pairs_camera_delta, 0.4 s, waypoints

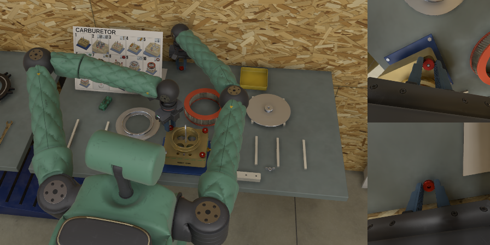R -11 -277 2203, 2 65 76, -99 -6 8, 24. L -56 16 1827, 2 65 76, 72 -54 44, 24. Base. Camera 1512, -2 -65 -76

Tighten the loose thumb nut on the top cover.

R: position x=+0 y=+0 z=+0 grip=-23 | L: position x=+4 y=+1 z=-2 rotation rx=+0.8 ry=+34.7 rz=+40.0 grip=-23 | base forward=+0 left=+0 turn_left=+0.0
